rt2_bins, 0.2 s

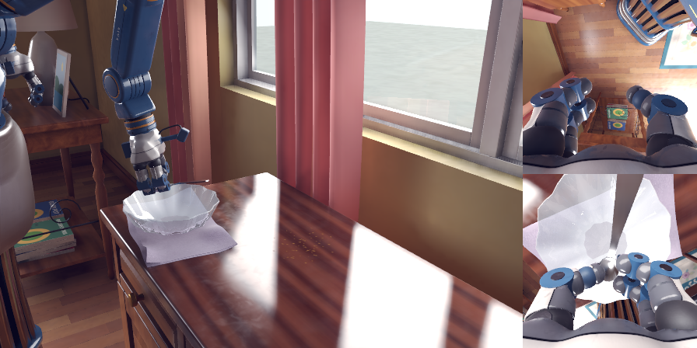R 230 -425 98, 1 -23 -97, -98 -20 4, 10, tips 0 -17 108, 16 16 108, -16 15 109. L 380 4 223, 9 -10 -99, -70 70 -13, 40, tips 0 32 116, 15 -31 118, -15 -30 118. Camera -658 -856 483, 91 22 -35, 23 -97 0

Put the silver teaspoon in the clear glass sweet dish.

0 132 138 114 125 128 129 255 128 128 128 128 128 128 128 128 128 128 128 128 128 128 128 166 128 128 128 128 128 128 128 128 128
